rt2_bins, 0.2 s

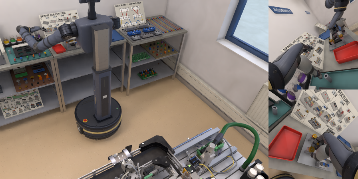R 457 118 87, 0 -1 -100, 99 -14 0, 9, tips 7 30 124, 18 64 125, 7 45 69, -10 42 62, -21 41 55. L 582 329 143, 15 -48 -86, -25 83 -50, 96, tips 15 12 123, 21 -106 124, 4 -106 125, -13 -107 122, -28 -104 102. Base. Camera -1597 701 1247, 61 -45 -65, -53 -84 8

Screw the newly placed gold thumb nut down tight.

0 128 128 128 128 128 128 255 127 126 128 127 130 129 128 128 128 128 128 128 128 128 128 128 128 128 128 128 128 0 128 128 128 128 128 128 128 128 128 128 128 128 128 128 128 128 128 128
